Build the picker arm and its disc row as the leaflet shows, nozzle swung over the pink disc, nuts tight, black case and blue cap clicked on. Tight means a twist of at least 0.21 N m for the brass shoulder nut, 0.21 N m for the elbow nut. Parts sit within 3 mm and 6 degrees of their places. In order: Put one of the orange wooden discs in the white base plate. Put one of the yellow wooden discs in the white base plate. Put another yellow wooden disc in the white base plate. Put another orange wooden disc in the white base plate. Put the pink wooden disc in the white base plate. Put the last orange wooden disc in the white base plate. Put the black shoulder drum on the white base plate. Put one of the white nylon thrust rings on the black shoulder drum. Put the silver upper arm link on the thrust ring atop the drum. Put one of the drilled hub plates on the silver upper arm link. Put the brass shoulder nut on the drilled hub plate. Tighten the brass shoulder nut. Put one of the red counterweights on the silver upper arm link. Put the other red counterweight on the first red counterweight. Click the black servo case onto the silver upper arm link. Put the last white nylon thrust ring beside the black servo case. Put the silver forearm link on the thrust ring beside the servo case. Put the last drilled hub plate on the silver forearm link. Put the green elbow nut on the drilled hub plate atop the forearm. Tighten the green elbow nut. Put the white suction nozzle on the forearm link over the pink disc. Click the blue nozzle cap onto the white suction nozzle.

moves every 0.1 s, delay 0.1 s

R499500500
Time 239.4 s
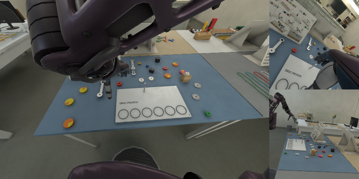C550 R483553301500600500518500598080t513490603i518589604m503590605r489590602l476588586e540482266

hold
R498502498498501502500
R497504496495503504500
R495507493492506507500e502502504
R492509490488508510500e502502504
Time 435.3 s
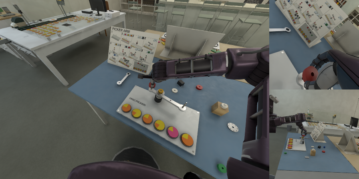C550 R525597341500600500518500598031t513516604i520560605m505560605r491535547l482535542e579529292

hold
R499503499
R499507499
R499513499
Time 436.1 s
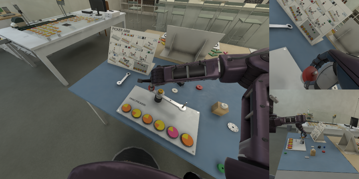C550 R525604341500600500518500598031t513516604i520560605m505560605r491535547l482535542e579533294

Rt500499500i500501500m500501500
Rt500497500i500503500m500503500
Rt500495500i500505500m500505500
Rt500493500i500508500m500509500r500500503l500499503
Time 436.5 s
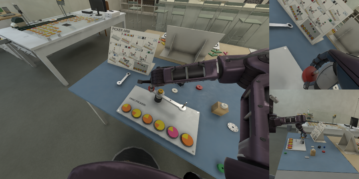C550 R525605341500600500518500598036t513514604i520563605m505563605r491535547l482535542e578533294

Rt500495500i500506500m500506500r500499503
Rt500498500r500500504l501498505
R499497500r500500503l500499502
R499486500r500500503
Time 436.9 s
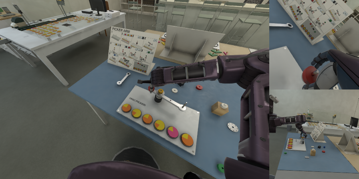C550 R525605341500600500518500598048t513509605i520569605m505569606r491535551l482533547e579533294

R502473500t500497500i499503500m500503500l500500501
R516466502r500500502
R532467505
R546475508t500499500i500501500l501500501e530488472
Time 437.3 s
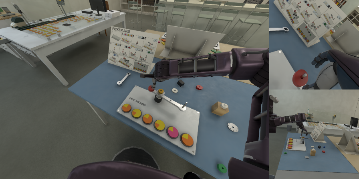C550 R527596342500600500518500598052t513507605i520572605m505572606r491535553l482533548e582528291

R552484509r500500501l501500501e530494471
R555490510l500500501
R555494510r500499501l500500502
R556496510
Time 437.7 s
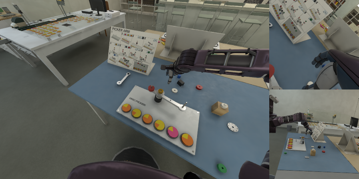C550 R548588346499600500518501598054t513506605i520572605m505572605r491535554l482533549e594526280

R556498510e520507477
R556499510e517507479
R556499510501500499500e513508484
R556502510e511510487
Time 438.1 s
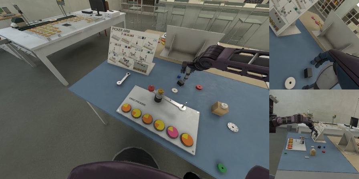C550 R574587351499600500517501598054t513506605i520572605m505572605r491534555l482533550e602529271

R555504509e508510492
R555508510
R554512510
R551520509
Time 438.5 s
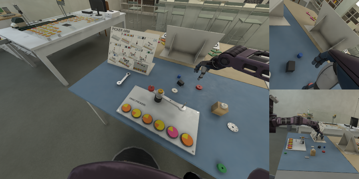C550 R597590356500600500517500598054t513506605i520572605m505572605r491534555l482533550e605533268

R547527508
R536535506
R524538505
R512534503
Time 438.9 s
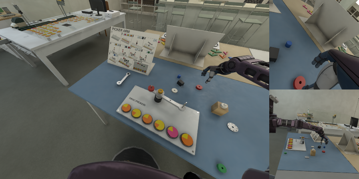C550 R613600359500600500518500598054t513506605i520572605m505572605r491534555l482533550e605543270

R505525501
R500514499
hold
hold
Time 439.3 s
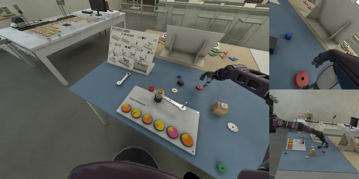C550 R617611360500600500517500598054t513506605i520572605m505572605r491534555l482533550e604550273

hold
hold
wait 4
R498509500e498502503
R498520500
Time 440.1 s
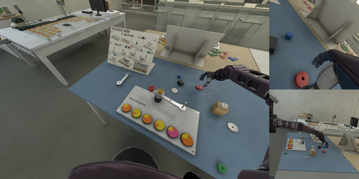C550 R617611360500600500518500598054t513506605i520572605m505572605r491534555l482533550e604550273

R499524499
R499521499t500505500i500495500m500495500
R499514499
R498509499i500495500m500495500
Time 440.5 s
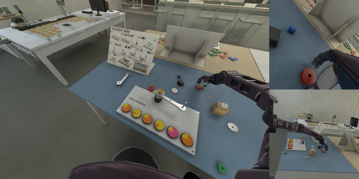C550 R617621360500600500517500598049t513508605i520570605m505570606r491534555l482533550e603554275

Rt500504500i500495500m500495500
Rt500504500i500495500m500495500
R499499499t500504500i500495500m500495500
Rt500504500i500495500m500494500
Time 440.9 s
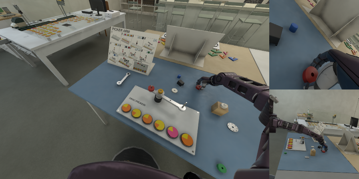C550 R617623360500600500517500598038t513513605i520564605m505564606r491534555l482533550e602555275

Rt500504500i500495500m500494500
Rt500501500i500499500m500499500
Rt500508499i500498500m500497499l500500499
Rt501515497i499495499m500494497r500500497l501500498
R499497499t501519496i499492498m500492497
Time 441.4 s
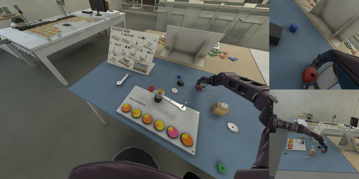C550 R617623360500600500518500598034t513514605i520561606m505561606r491534555l482533550e602555275

R499493500l501500498
R499487500t501519496i499490498m500490497r500500498l501500498
R498484499r500500498
R498487498r500500498l500500498
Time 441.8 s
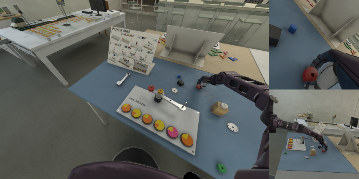C550 R617620360500600500518500598031t513516604i520560605m505560605r492534552l483533548e602554275

hold
Rr500500498l500500498
R499499500
hold
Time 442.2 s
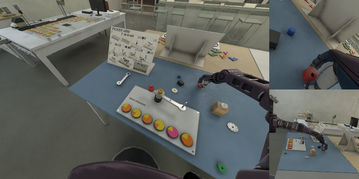C550 R617618360500600500518500598031t513516605i520560605m506560605r492534550l482533546e603552274

Rr500501498l500501499
R498491499
R497479499
R493464498e504478492
